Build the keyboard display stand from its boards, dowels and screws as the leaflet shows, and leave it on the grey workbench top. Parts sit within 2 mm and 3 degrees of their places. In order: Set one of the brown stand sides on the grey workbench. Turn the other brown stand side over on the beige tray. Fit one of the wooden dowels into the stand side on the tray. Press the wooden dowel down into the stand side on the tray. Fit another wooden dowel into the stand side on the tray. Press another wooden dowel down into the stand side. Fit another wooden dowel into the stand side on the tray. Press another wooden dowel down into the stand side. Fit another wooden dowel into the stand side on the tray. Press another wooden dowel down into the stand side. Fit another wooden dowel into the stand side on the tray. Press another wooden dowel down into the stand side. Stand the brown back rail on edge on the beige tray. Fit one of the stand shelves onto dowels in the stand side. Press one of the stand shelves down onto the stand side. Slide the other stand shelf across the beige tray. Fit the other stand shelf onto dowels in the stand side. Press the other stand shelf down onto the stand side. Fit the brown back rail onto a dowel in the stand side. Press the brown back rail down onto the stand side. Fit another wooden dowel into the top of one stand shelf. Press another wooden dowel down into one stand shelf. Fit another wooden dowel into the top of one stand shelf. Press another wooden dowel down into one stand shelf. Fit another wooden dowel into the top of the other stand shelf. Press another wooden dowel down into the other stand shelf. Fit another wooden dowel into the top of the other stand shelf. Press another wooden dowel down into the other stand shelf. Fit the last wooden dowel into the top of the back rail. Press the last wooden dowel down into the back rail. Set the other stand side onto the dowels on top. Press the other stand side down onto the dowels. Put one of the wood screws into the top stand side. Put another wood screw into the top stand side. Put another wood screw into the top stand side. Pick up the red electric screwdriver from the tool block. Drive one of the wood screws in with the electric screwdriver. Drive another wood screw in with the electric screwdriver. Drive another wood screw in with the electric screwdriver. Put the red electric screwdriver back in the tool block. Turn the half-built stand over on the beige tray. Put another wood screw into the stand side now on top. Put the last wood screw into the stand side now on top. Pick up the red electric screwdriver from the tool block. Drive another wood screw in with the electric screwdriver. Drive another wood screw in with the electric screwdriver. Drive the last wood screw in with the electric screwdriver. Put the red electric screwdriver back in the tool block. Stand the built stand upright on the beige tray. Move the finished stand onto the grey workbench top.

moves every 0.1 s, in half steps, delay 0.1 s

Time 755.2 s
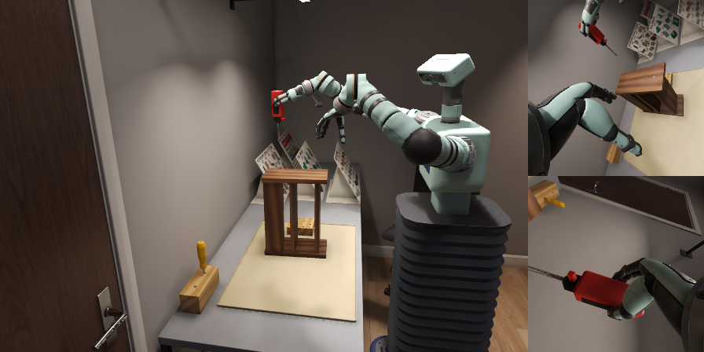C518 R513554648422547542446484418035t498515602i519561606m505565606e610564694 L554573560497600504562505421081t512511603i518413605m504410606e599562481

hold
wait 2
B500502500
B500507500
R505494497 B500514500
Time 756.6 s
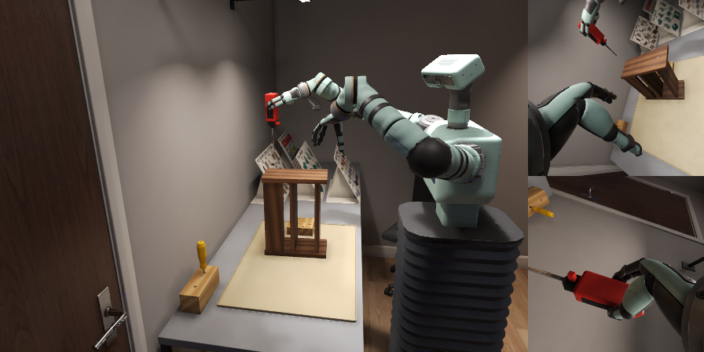C518 R506554615422547541446483417035t498515602i519561606m505565606e601564657 L547572527497600504562505421081t512511603i518413605m504410606e591562444

B501565500
B501567500
B501568500
B501569500
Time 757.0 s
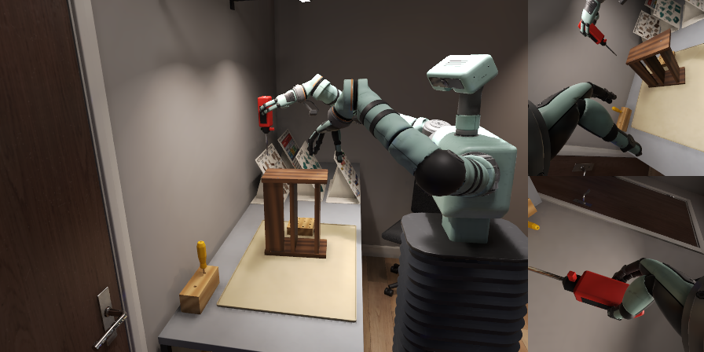C518 R499554586422547542446484417035t498515602i519561606m505565606e595564628 L540573498497600504562505421081t512511603i518413605m504410606e584562415

B502569501
B502568501
B501565500
B501562500
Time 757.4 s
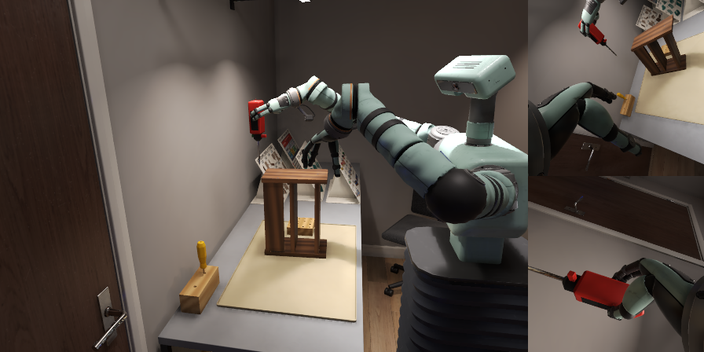C518 R493553559422547541446484417035t498515602i519561606m505565606e589564605 L534573471497600504562505422081t512511603i518413605m504410606e579562392

B501558500
B501554500
B501549500
B501542500
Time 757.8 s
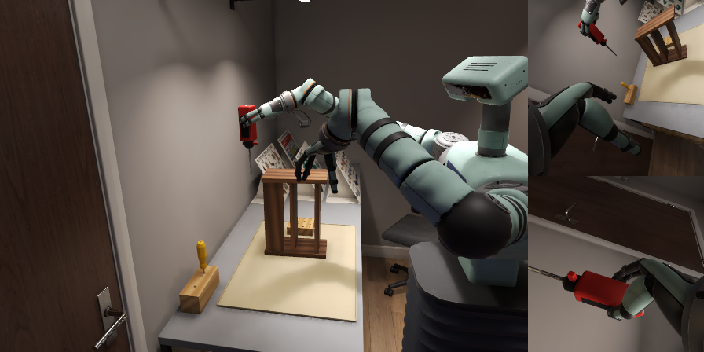C518 R487553531422547542446484417035t498515602i519561606m505565606e583564575 L528573443497600504562505421081t512511603i518413605m504410606e572562362

B501536500
B500529500
B500522500
B500515501
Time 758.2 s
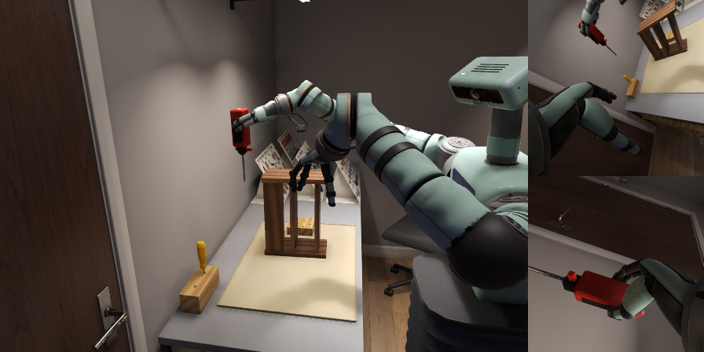C518 R483554517422547542446484417035t498515602i519561606m505565606e580564564 L524573429497600504562505422081t512511603i518413605m504410606e569562351

B500507500
hold
hold
hold
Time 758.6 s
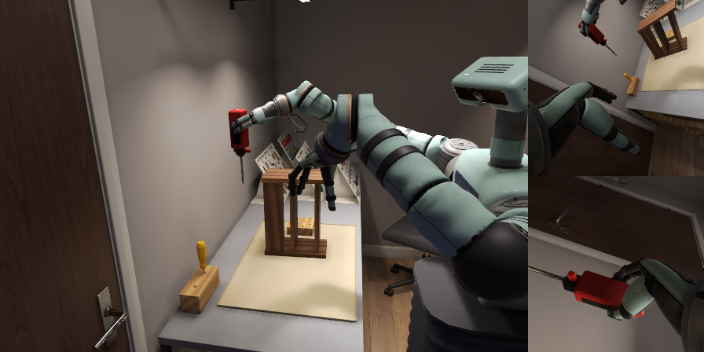C518 R483553514422547541446484417035t498515602i519561606m505565606e579564560 L524573426497600504562505422081t512511603i518413605m504410606e569562347

hold
hold
hold
hold
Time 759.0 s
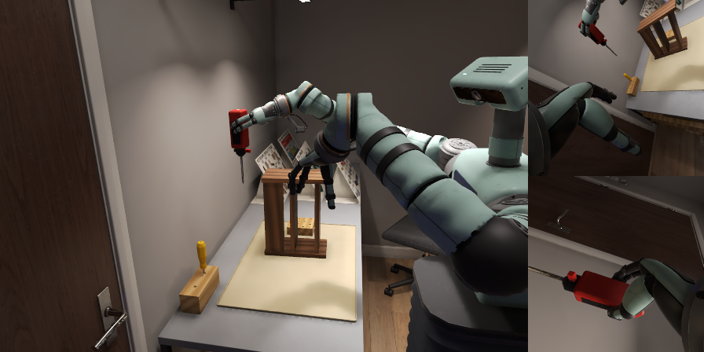C518 R483554514422547541446484417035t498515602i519561606m505565606e579564559 L524573426497600504562505422081t512511603i518413605m504410606e569562346

hold
hold
L503498503
R504502501e497510497 L504504501e498508501
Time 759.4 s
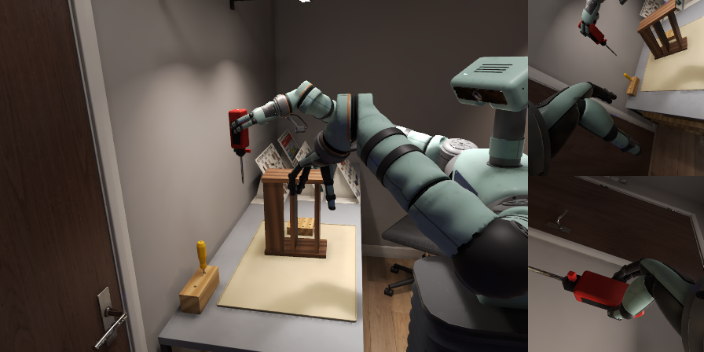C518 R483553514422547541446484417035t498515602i519561606m505565606e579564559 L524573426497600504562505422081t512511603i518413605m504410606e569562346

R504512499e494522498 L504512499e496516501
R502522499e492534498 L502522501e493526502
R502528501e492538500 L500530500e493532502
R501540502e491546502 L502538501e494540500
